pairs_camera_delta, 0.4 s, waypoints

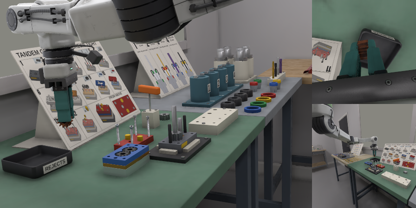R -209 26 932, 7 97 21, -6 22 -97, 17. Base. Camera 1169, -6 -98 -21

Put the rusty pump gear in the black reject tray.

position x=-66 y=+18 z=-13 rotation rx=-0.7 ry=-5.4 rz=-0.8 grip=-17 | base forward=+0 left=+0 turn_left=+0.0
